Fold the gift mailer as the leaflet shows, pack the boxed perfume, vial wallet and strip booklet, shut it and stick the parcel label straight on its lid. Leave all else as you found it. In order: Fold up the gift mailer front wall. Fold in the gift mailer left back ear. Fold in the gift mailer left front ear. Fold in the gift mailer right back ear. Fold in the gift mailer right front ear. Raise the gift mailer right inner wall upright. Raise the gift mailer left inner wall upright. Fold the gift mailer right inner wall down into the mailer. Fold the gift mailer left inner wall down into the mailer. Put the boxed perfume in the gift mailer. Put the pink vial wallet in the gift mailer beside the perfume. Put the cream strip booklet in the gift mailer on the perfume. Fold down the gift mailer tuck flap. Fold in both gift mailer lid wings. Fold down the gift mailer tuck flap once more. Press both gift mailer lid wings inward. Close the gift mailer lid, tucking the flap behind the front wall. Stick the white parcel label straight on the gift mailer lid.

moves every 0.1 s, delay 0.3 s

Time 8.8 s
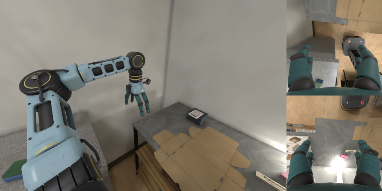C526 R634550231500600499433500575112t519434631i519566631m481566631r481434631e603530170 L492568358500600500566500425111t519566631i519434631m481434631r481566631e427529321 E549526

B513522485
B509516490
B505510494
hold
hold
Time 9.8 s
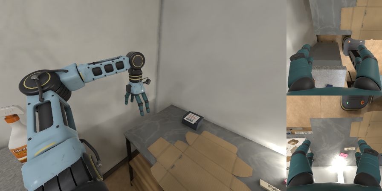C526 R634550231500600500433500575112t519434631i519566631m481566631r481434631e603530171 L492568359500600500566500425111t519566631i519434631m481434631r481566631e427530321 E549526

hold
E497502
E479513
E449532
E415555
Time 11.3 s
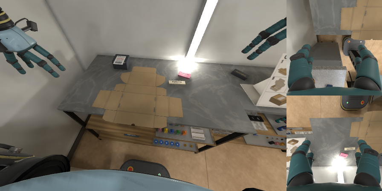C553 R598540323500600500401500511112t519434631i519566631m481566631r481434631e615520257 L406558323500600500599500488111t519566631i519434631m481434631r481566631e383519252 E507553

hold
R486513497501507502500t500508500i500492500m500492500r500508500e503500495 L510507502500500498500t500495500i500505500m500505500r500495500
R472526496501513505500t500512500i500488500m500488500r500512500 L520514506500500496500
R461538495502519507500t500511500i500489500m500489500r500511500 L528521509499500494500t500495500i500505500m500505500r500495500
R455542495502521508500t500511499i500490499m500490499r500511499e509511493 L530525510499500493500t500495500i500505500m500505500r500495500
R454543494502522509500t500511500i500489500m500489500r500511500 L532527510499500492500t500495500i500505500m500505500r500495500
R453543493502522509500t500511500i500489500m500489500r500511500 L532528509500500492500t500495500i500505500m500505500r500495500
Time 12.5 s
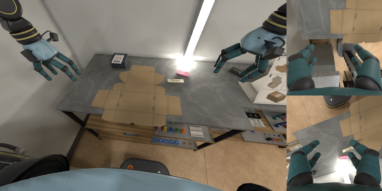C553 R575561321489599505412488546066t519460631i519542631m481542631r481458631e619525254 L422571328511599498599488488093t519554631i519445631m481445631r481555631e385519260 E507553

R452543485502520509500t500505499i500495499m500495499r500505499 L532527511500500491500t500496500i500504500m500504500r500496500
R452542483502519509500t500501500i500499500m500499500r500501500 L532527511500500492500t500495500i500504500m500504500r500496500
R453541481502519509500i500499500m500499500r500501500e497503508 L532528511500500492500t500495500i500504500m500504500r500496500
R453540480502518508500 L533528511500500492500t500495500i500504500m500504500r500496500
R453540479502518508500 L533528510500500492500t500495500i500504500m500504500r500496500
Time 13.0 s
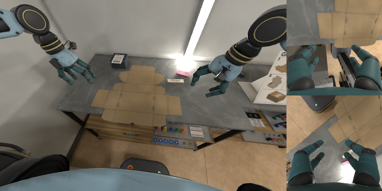C553 R557578317482598512429479567049t519468631i519533631m481533631r481467631e620529256 L434581333521598496597478489082t519548631i519450631m481450631r481550631e388518268 E507553

R453539479502517508500 L533528510500499492500t500495500i500505500m500505500r500495500
R453539478502517508500 L532528510500499492500t500495500
R453538477502517508500 L531529510500499493500t500495500i500505500m500505500r500495500
R452538477503517507500e472496536 L529529510500500493500t500495500i500505500m500505500r500495500
R451538477504518507500 L529530509501500493500t500495500i500505500m500505500r500495500
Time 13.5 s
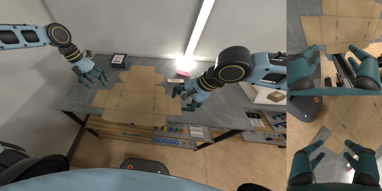C553 R539593310477595520450471582050t519467631i519533631m481533631r481467631e616528262 L447591338530595495595469489069t519541631i519456631m481456631r481544631e393519277 E507553

R451539477505518507500 L528530509501500494500t500495500i500505500m500505500r500495500
R451537478507519507500 L528531509501500495500t500495500i500505500m500505500r500495500
R452535480509520506500 L527531509500499495500t500495500i500505500m500505500r500495500
R455530485512520506500 L527533509t500495500i500505500m500505500r500495500
R458526489514520505500 L526534508t500495500i500505500m500505500r500495500
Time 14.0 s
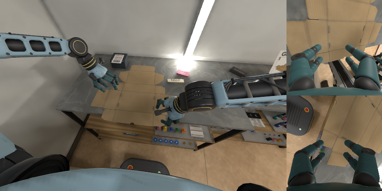C553 R521608303476592530473464589050t519467631i519533631m481533631r481467631e602528278 L458602342538592495592462489055t519533631i519462631m481462631r481538631e399522286 E507553

R460524493516519505500 L525536507501500498500t500495500i500505500m500505500r500495500
R463527496518517504500e428539528 L523537506t500495500i500505500m500505500r500495500
R467536498521513503500 L522537506t500495500i500505500m500505500r500495500
R472541499522509502500e429545512 L519535505t500495500i500505500m500505500r500495500e515513514
R481534499517505501500 L514526504t500495500i500506500m500506500r500495500
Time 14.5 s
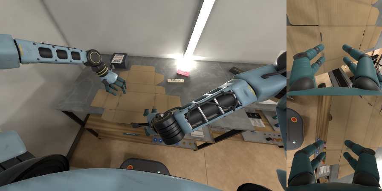C553 R504621299483584551500448585050t519467631i519533631m481533631r481467631e577540294 L469617345541591494590458490039t519525631i519470631m481470631r481530631e406528295 E507553

R489520498511502501500 Lt500494500i500506500m500506500r500494500
Lt500494500i500506500m500506500r500494500
Lt500494500i500506500m500506500r500494500
L501500499t500494500i500506500m500506500r500494500
Lt500494500i500506500m500506500r500494500
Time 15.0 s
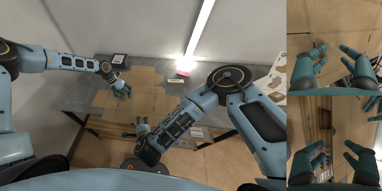C553 R497633299487572568508432573050t519467631i519533631m481533631r481467631e559553297 L474627347542591495590458490023t519517631i519477631m481477631r481523631e412534300 E507553

Lt500494500i500506500m500506500r500494500
Lt500494500i500506500m500506500r500494500
L501499498t500494500i500506500m500506500r500494500
R501499498 Li500506500m500506500r500494500
L501498498i500506500m500506500r500494500
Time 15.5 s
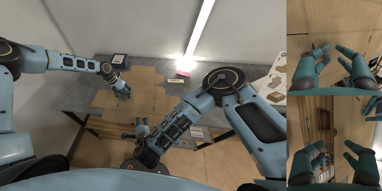C553 R497633299487572569508432573050t519467631i519533631m481533631r481467631e558553297 L474628347542591495590458490008t519509631i519485631m481485631r481516631e412534300 E507553

Li500506500m500506500r500494500
Li500506500m500505500r500494500
Lt500494497i500510496m500509496r500491496
Lt500490495i500515492m500514493r500486493
Lt500488493i500518489m500517490r500483490
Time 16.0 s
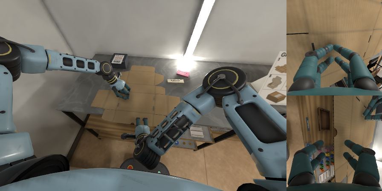C553 R497633299487572569508432573050t519467631i519533631m481533631r481467631e558553297 L474627347542591495590458490000t519505632i519491632m481493632r481508632e412534300 E507553

Lt500482489i500528482m500526483r500474483
Lt500478486i500533477m500531478r500469478
R501499500 L501500499m500531478r500469478
R501500505 L501502499e505499502
R501500511 L502504499
R501501516 L501505499
R501500518 L501506499e508500503
R501500518e507494500 L501506499
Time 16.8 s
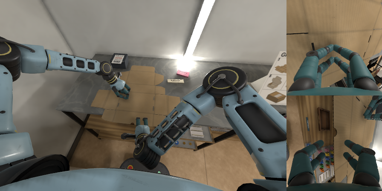C553 R497633300487572569507432573050t519467631i519533631m481533631r481467631e559553297 L474628347542591495590458490000t519503630i519493631m481495631r481505631e412533301 E507553

R501500518 L501506499
R501500513 Le506499503
hold
hold
hold
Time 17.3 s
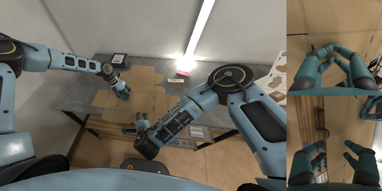C553 R497632307487572569508432573050t519467631i519533631m481533631r481467631e561551297 L474629347542591495590458490000t519503630i519494631m481495631r481505631e414532301 E507553

hold
R500494501499500500500
R500489501498500500500
R500485502497500501500 L501503499
R500483502497500501500
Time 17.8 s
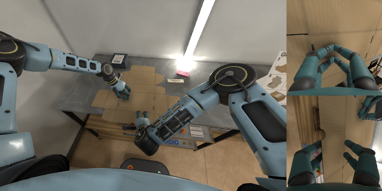C553 R497633308487572568508432573050t519467631i519533631m481533631r481467631e562551297 L474629347542591496590458489000t519503630i519494631m481495631r481505631e415532302 E507553

R501482503496500501500
R501482504495500501500e512484498
R501482505493500501500t500502500
R501483507492500501500
R501484509489500501500
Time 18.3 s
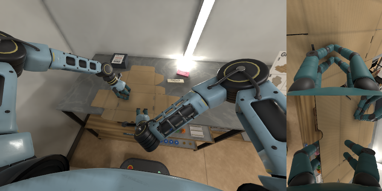C553 R497627309486575565508435576051t519465631i519533631m481533631r481467631e566547297 L474629347542591496590458489000t519503630i519494631m481496630r481505631e415532302 E507553

R501485512486500502500t500503500
R501486513484500502500t500504499
R501486515483500503500
R502487517483501503500t500505499r500502499
R502489518483501503500
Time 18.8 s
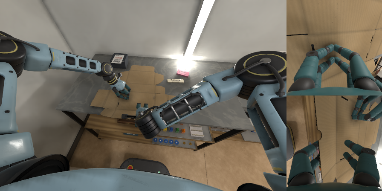C553 R497621312485583553508447585052t518465631i519533631m481533631r481466631e572541296 L474629348542591495590458489000t519503630i519494631m481496630r481505631e415532302 E507553

R502491518482501503500e512497496
R502492519482500503500t500505500
R502494520482500503500r500501500
R502495521482500503500
R502497520482500503500
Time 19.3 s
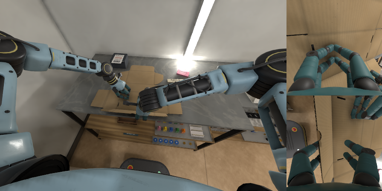C553 R498617318483593533510468594051t518466631i519533631m481533631r481467631e578539294 L474629348542591496590458490000t519503630i519494631m481496630r481505631e415532302 E507553

R502499520482501502500 L500504498
R503501519483501502500
R502502519484501502500r500502501
R502504518484500503500
R502505519485500503500t501505499r500503500
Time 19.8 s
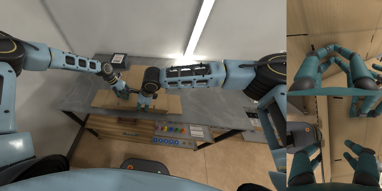C553 R498616325481598510510492599050t518467631i519533631m481533631r481466631e579543294 L474629347542591496590458489000t519503630i519494631m481496630r481505631e414532302 E507553

R502508518485500502500r500503500
R502508517486501502500
R501507512489501501500
Rt500503500
hold
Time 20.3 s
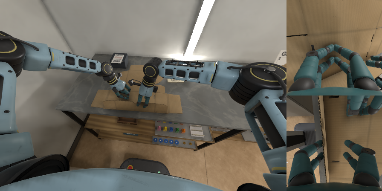C553 R499618332478597488510514598048t519468631i519533631m481533631r481467631e574550296 L474629347542591496590458489000t519504630i519494630m481496630r481505631e414532301 E507553

Rt500502500r500503499
hold
hold
R501499496503499500500
R501496491505497500500t500501500e508491499
R501495487508497499500
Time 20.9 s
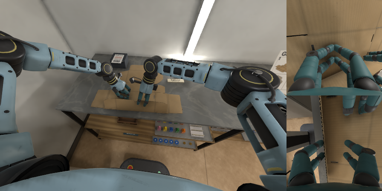C553 R499619333477596484510518598048t519468631i519533631m481533631r481467631e572552296 L474629347542591496590458489000t519504630i519494630m481496630r481505631e414532302 E507553

R501495485509497499500 Li500531478
R501497484509498499500
R500498483509499499500t499500500
R500499483509500499500
R500500483509500499500
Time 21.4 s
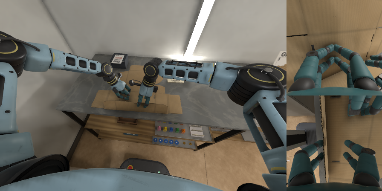C553 R499618329478597493507509599049t519468631i519533631m481533631r481467631e576549295 L475630347542591496590458489000t519504630i519494630m481496630r481505631e415532302 E507553

R500501483509500499500r500502500
R500502484509500499500
R500502488507500499500
Rr500500501
R500500496t501500500r500499500
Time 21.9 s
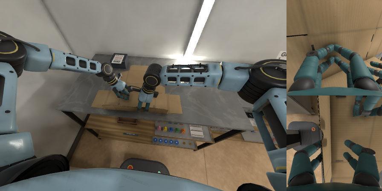C553 R499618323479598505507497600049t518468631i519533631m481533631r481468631e580545294 L474630347542591496590458489000t519504630i519494630m481496630r481505631e415532302 E507553

Rr500498500
hold
hold
R500501495506500500500e500493499
R499502490512500499500
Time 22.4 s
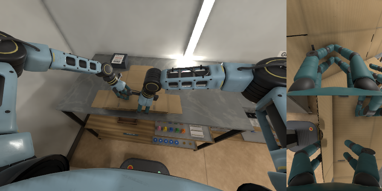C553 R499619321480598508507493599049t519467631i519533631m481533631r481467631e580544294 L474630347542591496590458489000t519504630i519494630m481496630r481505631e415532302 E507553

R499503485516500499500
R498504483518500498500
R498506483519500498500
R499506484518500499500
R499505488514500499500
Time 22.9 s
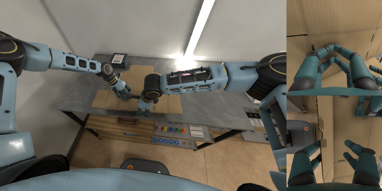C553 R499619318481596522507479597049t519467631i519533631m481533631r481467631e580540293 L474629347542591496590458489000t519504630i519495630m481496630r481505631e415532302 E507553

hold
hold
hold
hold
hold
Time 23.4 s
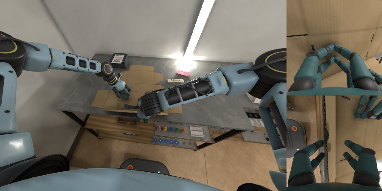C553 R498621315482591538507462592049t519467631i519533631m481533631r481467631e577539294 L474629347542591496590458489000t519504630i519495630m481496630r481505631e415532302 E507553

R499496504494500501500
R498493509489500501500
R498491514485500502500
R499491516484500502500e503501499
R501492518484500502500
R502493519485500502500
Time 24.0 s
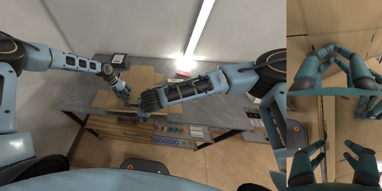C553 R498620317482594531507470595049t519467631i519533631m481533631r481467631e578539294 L474629347542591496590458489000t519504630i519495630m481496630r481505631e415532302 E507553

R502494520486499502500t499500500
R502496520486500502500
R501498520487500501500
R502500519488500501500
R501502519489500501500t500502500
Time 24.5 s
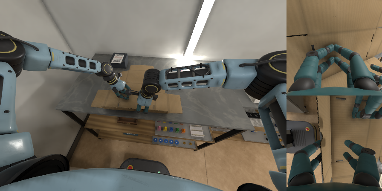C553 R498617323480597511507490599051t518466631i519533631m481533631r481466631e578541294 L474629347542591496590458489000t519504630i519495630m481496630r481505631e414532301 E507553

R502503519490500501500r500502500
R501505519491500501500
R501507518491500501500r500503500
R501508518492500501500t501503500r500504500
R501510517493500501500r500505500
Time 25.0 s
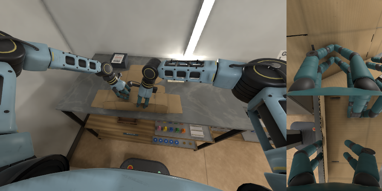C553 R498617331479598495507506600051t518466631i519533631m481533631r481465631e574547296 L474629347542591496590458489000t519504630i519494630m481496630r481505631e414532301 E507553

R501511516494500501500e482510502
R502512515495501501500t500502499r500506500
R501513514496501501500r500507500
R501513512497501500500
R501510508498500500500r500508500
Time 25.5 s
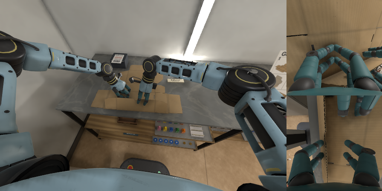C553 R499622337478596485507517598049t519467631i519533631m481533631r481464631e568553297 L474630347542591496590458489000t519504630i519494630m481496630r481505631e415532302 E507553

Rt500501500r500510499
Ri500498500m500498500r500505500
Rt500505500i500493499m500493499r500509499
R500505502t500507499i500491498m500491498r500511499
hold
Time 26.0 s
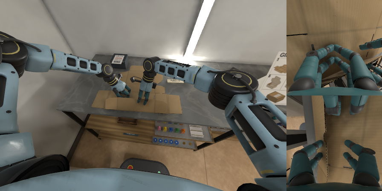C553 R499625340478596481507521597051t519466631i519533631m481533631r481460631e563556297 L475630348542591496590458489000t519504630i519494630m481496630r481505631e415533303 E507553

hold
Rt500506500i500499500m500499500r500510500
R500502500t500504500i500503501m500503501r500507500
R500497495504501500500t500503500i500504501m500504501r500505500
R500492490506500500500t500502500i500505501m500505501r500504500
R499489486507500500500
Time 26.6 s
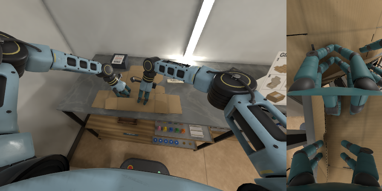C553 R499625340478596481507521597042t519466630i519524630m481524630r481460631e563556298 L474630348542591496590458489000t519504630i519494630m481496630r481505631e415533303 E507553

R499488483508500499500i500503500m500503500r500502500
R499488481508500499500
R499489479509500499500i500502500m500502500
R499491478510500499500t500500501
R499492477511500499500t500499501i500503501m500503501r500504501
